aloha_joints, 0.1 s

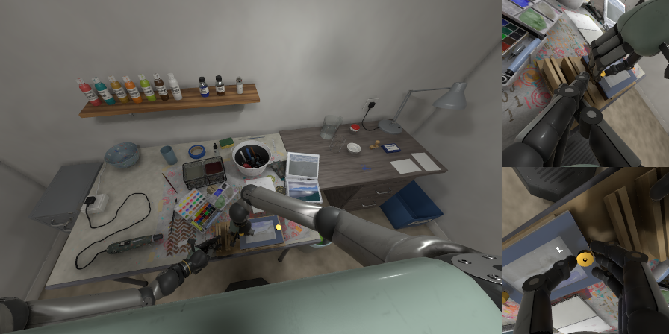R joints 33 11 -67 73 -72 -54 64, 402 -8 46, 1 0 -100, 40 92 1, 26, tips 0 -21 145, 23 16 145, 0 23 147, -23 16 145. L joints 24 49 -105 93 34 3 160, 360 100 75, 56 -69 -46, -54 -72 43, 0, tips 0 -22 142, 23 -3 154, 0 -34 158, -23 -9 155. Torso joints 907. Base. Head -9 52. Camera 128 -10 888, 61 -9 -78, -15 -99 0
[0.411, 0.853, -1.831, 1.617, 0.596, 0.060, 2.798, 0.00, 0.000, -0.022, 0.142, 0.023, -0.003, 0.154, 0.000, -0.034, 0.158, -0.023, -0.009, 0.155, 0.576, 0.187, -1.163, 1.276, -1.258, -0.946, 1.119, 0.21, 0.000, -0.021, 0.145, 0.023, 0.016, 0.145, 0.000, 0.023, 0.147, -0.023, 0.016, 0.145, 0.907, 0.000, 0.000, 0.000, -0.151, 0.899]

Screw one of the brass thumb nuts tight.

[0.410, 0.849, -1.832, 1.609, 0.592, 0.057, 2.799, 0.00, 0.000, -0.037, 0.132, 0.023, -0.009, 0.156, 0.000, -0.016, 0.157, -0.022, -0.026, 0.158, 0.575, 0.186, -1.163, 1.275, -1.255, -0.945, 1.118, 0.33, 0.000, -0.032, 0.145, 0.023, 0.026, 0.147, 0.000, 0.028, 0.147, -0.023, 0.026, 0.147, 0.907, 0.000, 0.000, 0.000, -0.153, 0.899]
